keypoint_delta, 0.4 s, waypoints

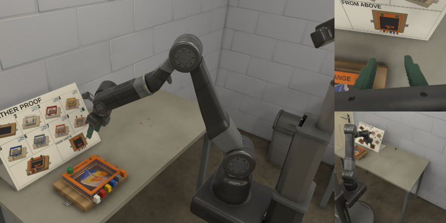R -274 731 1035, -33 93 14, 40 1 91, 46. Base. Camera 863, 3 51 86, 100 -6 0

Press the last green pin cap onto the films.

R513512639494499527518498513
